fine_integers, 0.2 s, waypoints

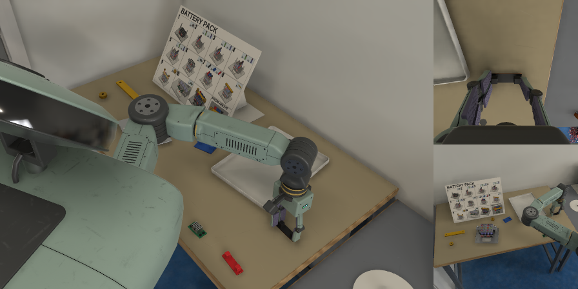R 592 -262 25, 0 0 -100, -51 -86 0, 55. Base. Camera -119 -362 925, 69 29 -67, 39 -92 0
59242,-26243,2471,30256,-8357,-13,5531,0,0,0

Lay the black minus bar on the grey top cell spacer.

59269,-26348,4644,30301,-8263,65,4548,56,-27,1
